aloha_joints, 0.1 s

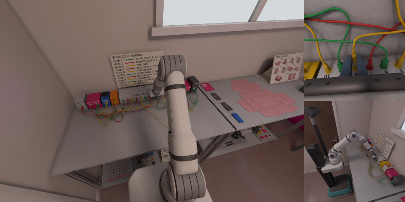R joints 6 44 97 8 18 -13, 704 -55 49, 36 0 -93, -1 100 0, 11. Torso joints 572. Base. Camera 3 132 727, 70 -16 -70, -22 -97 0
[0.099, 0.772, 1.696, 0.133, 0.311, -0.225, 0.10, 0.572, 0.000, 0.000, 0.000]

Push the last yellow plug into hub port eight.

[0.096, 0.785, 1.667, 0.123, 0.316, -0.213, 0.00, 0.572, 0.000, 0.000, 0.000]
